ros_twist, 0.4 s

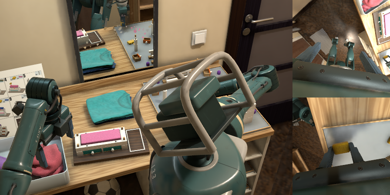R 229 -461 59, 0 0 -100, 78 -62 0, 43. L 406 95 435, 0 0 -100, 0 -100 0, 110. Base. Camera -135 588 1205, 35 -67 -65, -89 -45 -1

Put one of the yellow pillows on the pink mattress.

right_twist: {linear: {x: 0.000, y: 0.000, z: 0.008}, angular: {x: 0.00, y: 0.00, z: 0.00}}
right_gripper: {position: 0.032}
left_twist: {linear: {x: 0.000, y: 0.000, z: 0.000}, angular: {x: 0.00, y: 0.00, z: 0.00}}
left_gripper: {position: 0.110}
cmd_vel: {linear: {x: 0.000, y: 0.000}, angular: {z: 0.000}}
